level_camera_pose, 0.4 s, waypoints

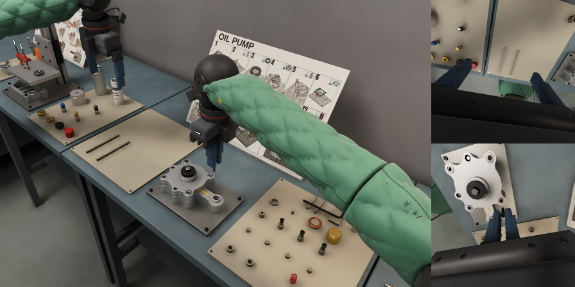R 11 496 583, 0 100 0, 64 0 77, 9. L -282 406 819, -1 100 0, 77 0 -64, 110. Base. Camera 1388, 2 61 79, 100 -3 0
R503624396500600500564500577009 L430601455499600500577500436110 B500500500

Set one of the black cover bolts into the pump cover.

R501627397500600500564500577006
